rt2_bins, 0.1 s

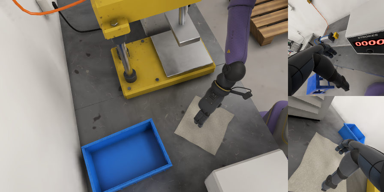R 256 -448 43, 1 0 -100, 93 -37 1, 83, tips 17 -17 101, 26 90 106, 7 90 106. L 353 -42 226, -8 0 -100, -100 0 8, 83, tips 17 11 104, 26 -92 107, 7 -92 107. Camera 618 -421 868, -35 -30 -89, -48 87 -11

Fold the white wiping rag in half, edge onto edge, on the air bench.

0 124 136 130 128 128 114 19 128 130 129 128 124 128 128 124 128 128 128 128 128 128 128 0 128 128 128 128 128 128 128 128 128
